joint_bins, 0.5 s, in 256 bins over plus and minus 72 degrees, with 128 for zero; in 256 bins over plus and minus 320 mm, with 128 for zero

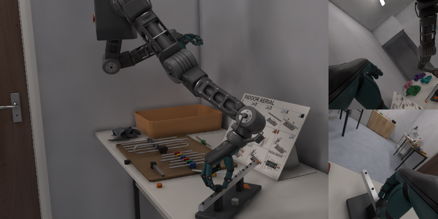R joints 32 18 75 41 -62 -89 125, 254 -671 100, -2 -2 -100, -100 3 2, 22, tips 14 27 124, 23 63 125, 6 65 126, -10 43 56. L joints -19 26 7 135 96 -63 -58, 359 121 459, 24 -66 -71, -24 67 -70, 96, tips 15 12 123, 21 -106 124, 4 -106 125, -13 -107 122. Torso joints 617. Base. Camera -70 -1809 579, 14 97 -20, 99 -15 -4

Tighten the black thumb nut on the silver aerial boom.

119 115 120 149 130 140 100 93 128 126 128 128 130 128 128 130 128 128 127 132 128 128 128 128 128 128 128 255 128 128 128 128 128 128 128 128 128 128 128 128 128 128 128 128
